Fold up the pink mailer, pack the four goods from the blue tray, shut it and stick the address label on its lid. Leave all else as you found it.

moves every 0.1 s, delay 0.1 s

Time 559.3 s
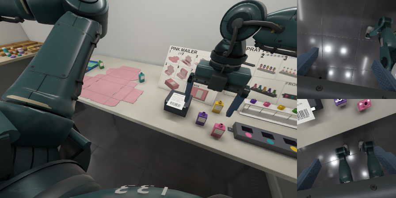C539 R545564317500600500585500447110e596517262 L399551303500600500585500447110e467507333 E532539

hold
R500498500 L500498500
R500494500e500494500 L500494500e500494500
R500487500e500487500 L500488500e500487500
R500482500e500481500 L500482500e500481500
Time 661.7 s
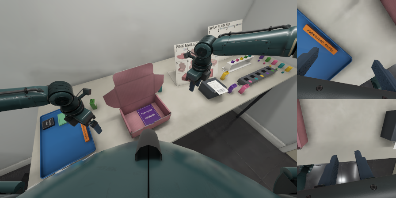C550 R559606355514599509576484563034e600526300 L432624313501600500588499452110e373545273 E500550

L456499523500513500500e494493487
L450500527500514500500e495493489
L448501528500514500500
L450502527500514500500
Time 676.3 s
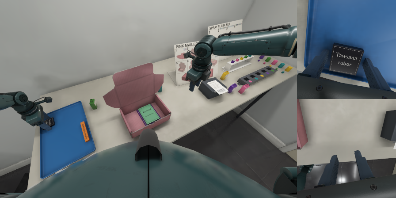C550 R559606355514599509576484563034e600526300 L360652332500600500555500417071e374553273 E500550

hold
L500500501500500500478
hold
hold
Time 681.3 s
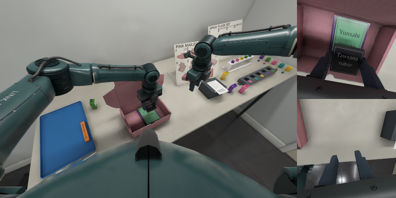C550 R559606355514599509576484563034e600526300 L502628343500600500588500547055e436555315 E500550

L497516506
L497523506
L498526504
L499526502
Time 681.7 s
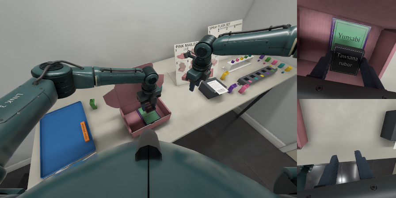C550 R559606355514599509576484563034e600526300 L502633345500600500588500547055e437558314 E500550

L500525501
L500520501
L500515500
L500511500
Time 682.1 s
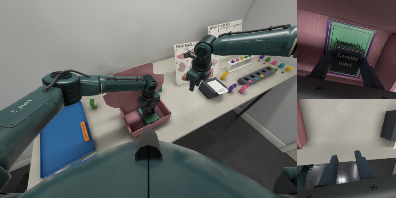C550 R559606355514599509576484563034e600526300 L501645346500600500588500547055e439564313 E500550

L500509500
L500506500
hold
hold
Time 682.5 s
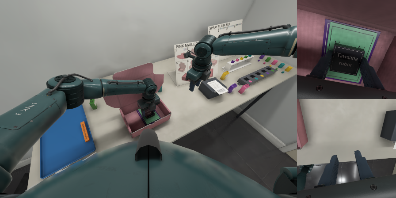C550 R559606355514599509576484563034e600526300 L501649345500600500588500547055e440566312 E500550

L500500500500500500514
L500500500500500500512
hold
hold
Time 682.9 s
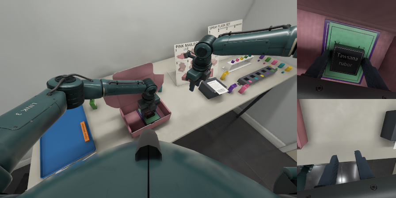C550 R559606355514599509576484563034e600526300 L501649346500600500588500547067e440566312 E500550

L500499500
L500489501e497492502
L500477501e494485504
L499467499e490480505
L498461497e488477505
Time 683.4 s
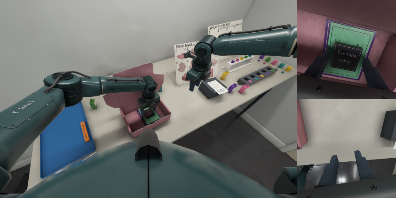C550 R559606355514599509576484563034e600526300 L501644346500600500588500547067e439563313 E500550

L497462494
L495467491499501500500
L490477489499504500500
L484487487500507500500
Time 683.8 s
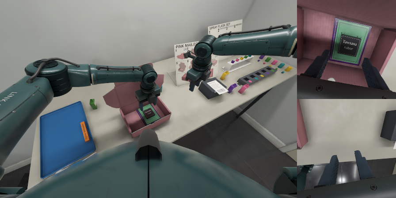C550 R559606355514599509576484563034e600526300 L500628343500600500588500547067e433555315 E500550

L473494483500511500500
L463496478500516500500
L455498473499520500500e453491485
L449500470499523500500e451491480
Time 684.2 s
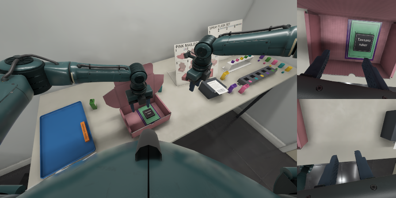C550 R559606355514599509576484563034e600526300 L489624336500600501595499531067e419552312 E500550

L447500469500524500500e448490474
L447500470500523500500
L448499470499523501500
L450498469499523501500
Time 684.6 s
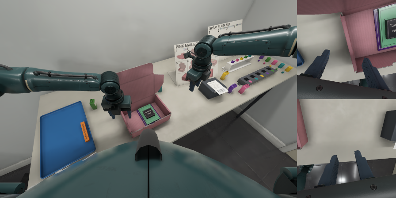C550 R559606355514599509576484563034e600526300 L469624325501600501600499501067e397548301 E500550

L456498472499520500500
L463499478500517500500
L468500486500516501500
L470500493500515501500
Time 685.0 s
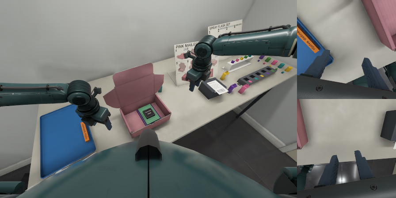C550 R559606355514599509576484563034e600526300 L447623312501600500595499467067e380545285 E500550

L470501500499516501500
L470501506499519500500
L469504512500522500500
L468509516500523500500e494497488
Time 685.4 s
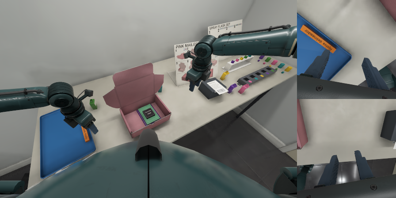C550 R559606355514599509576484563034e600526300 L435623311500600500585499447067e373544273 E500550

L468515516500522500500e497498493
L470518514501521500500
L476516510501517501500
L483511507500512501500
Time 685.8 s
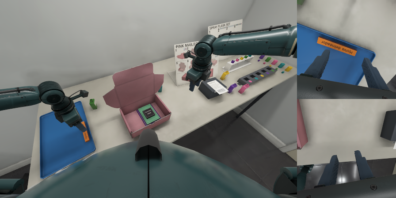C550 R559606355514599509576484563034e600526300 L420629318501600500560499420067e371544269 E500550

L491506503500507500500
L497502501
hold
hold
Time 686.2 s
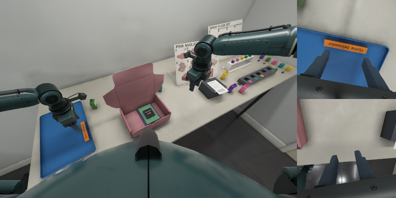C550 R559606355514599509576484563034e600526300 L416632319501600500550499414067e371544268 E500550

hold
hold
L504507502506499490469
L508515504512499480500
L509518504515500475500
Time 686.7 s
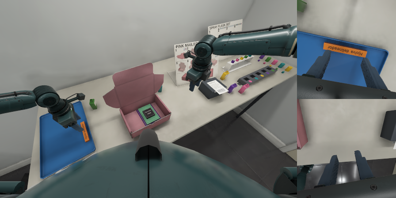C550 R559606355514599509576484563034e600526300 L416633320506600503551499414063e370545266 E500550

L508517505515500475500
L505516505512499481500
L503517503508499488500
L502517501504499494500
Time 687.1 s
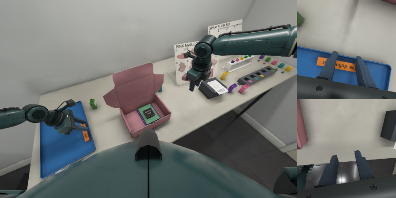C550 R559606355514599509576484563034e600526300 L420641322540589523551499414036e368547257 E500550

L500515500
L499512500
L500510499
L500507500
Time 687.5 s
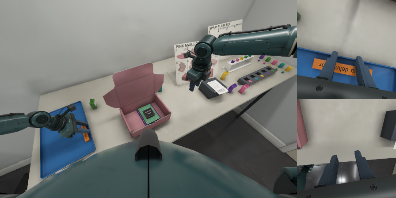C550 R559606355514599509576484563034e600526300 L420647322543587525552499414036e368550259 E500550

L498505499
L495503497
L492501496
L491501495
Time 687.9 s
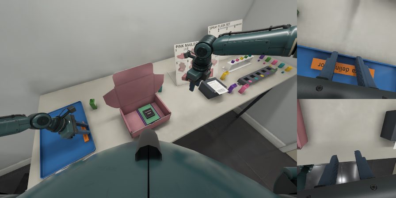C550 R559606355514599509576484563034e600526300 L419649322543587525552499414036e368551260 E500550

L492499495
L496490497
L500481500500498500500
L501483500497491501500
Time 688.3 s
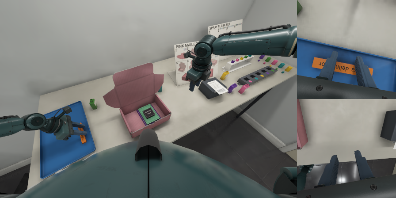C550 R559606355514599509576484563034e600526300 L416647320543587526552499415036e368549256 E500550

L500490498493482502500
L499494497490475502500
L498496496489471502500
L497495496488467503500
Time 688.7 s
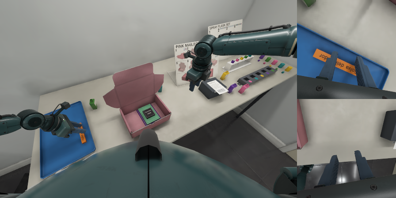C550 R559606355514599509576484563034e600526300 L416642319533591527574493434036e367547253 E500550

L497495494486462503500e500496506
L497495494485459503500
L497494493485458504500
L498495492484458504500
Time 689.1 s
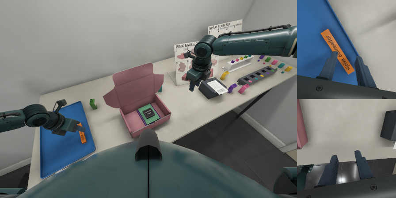C550 R559606355514599509576484563034e600526300 L414640317514597520598489486036e367546255 E500550

L499495492485460503500
L499494492487464503500
L500495494490473502500
L500497496494483501500
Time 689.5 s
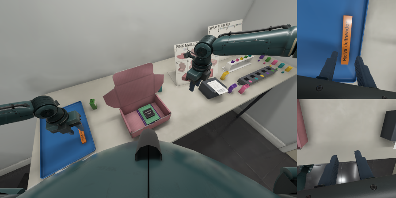C550 R559606355514599509576484563034e600526300 L414638313502600506592496538036e369547261 E500550

L500499499497493501500
L500500500
hold
hold
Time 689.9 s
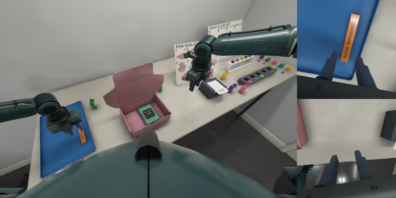C550 R559606355514599509576484563034e600526300 L414637312500600500586500552036e369547263 E500550

L497509505
L494518510
L494522512500499500500
L495522510e506505514
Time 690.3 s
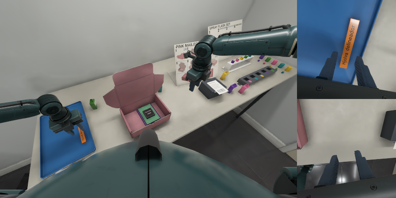C550 R559606355514599509576484563034e600526300 L413641315500600500586500552036e370549265 E500550

L497520506
L499517502
L501514500
L501510500
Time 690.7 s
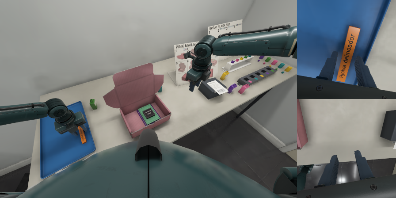C550 R559606355514599509576484563034e600526300 L411651317500600500585500552036e372551270 E500550

L500505499
hold
L500500500
hold
L500500500500500500478
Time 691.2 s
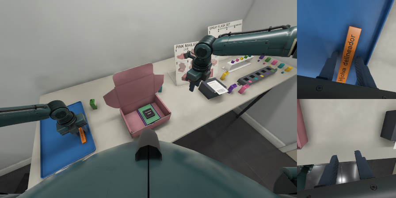C550 R559606355514599509576484563034e600526300 L412653317500600500585500552036e373553271 E500550

hold
hold
hold
hold
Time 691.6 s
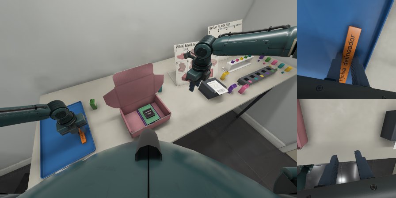C550 R559606355514599509576484563034e600526300 L412653317500600500585500552020e373553271 E500550

hold
L500498500500500500493
L500488500500500500504
L500477501
L502470500
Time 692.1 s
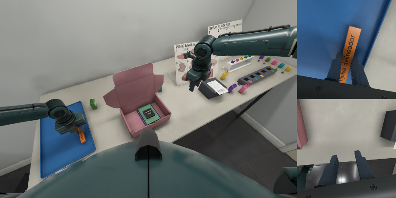C550 R559606355514599509576484563034e600526300 L411650317500600500585500552019e372552270 E500550

L504468498
L509470496
L515473494
L521473492500501500500
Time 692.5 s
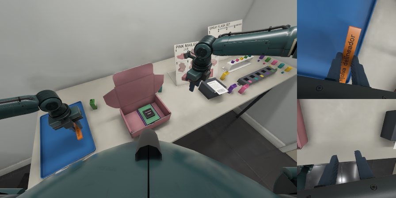C550 R559606355514599509576484563034e600526300 L413637317500600500585500552019e370548266 E500550

L525473492
L527478491e503494509
L529485491
L531491491500501500500
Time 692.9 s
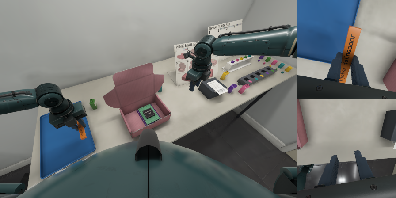C550 R559606355514599509576484563034e600526300 L425625312500600500586500552019e370545267 E500550

L532495492
L531499495
L531502499499501499500
L532504506
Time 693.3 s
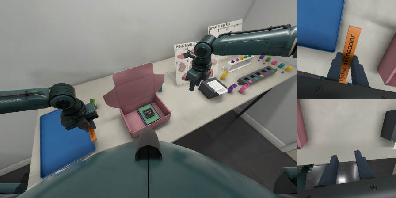C550 R559606355514599509576484563034e600526300 L437623309500600501586500551019e374546275 E500550

L533504514500501500500e524503535
L539504522e532502541
L546505528501501500500
L550506530501502499500
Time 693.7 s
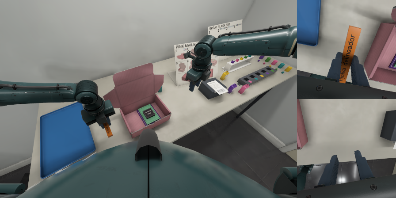C550 R559606355514599509576484563034e600526300 L455625316500600500587500550019e385548290 E500550

L549506528
L543504526
L536503523500501500500
L525503517
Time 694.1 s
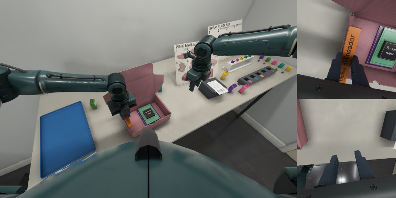C550 R559606355514599509576484563034e600526300 L475628328500600500588500548019e404552305 E500550

L516503511e516500508
L508501506
hold
hold
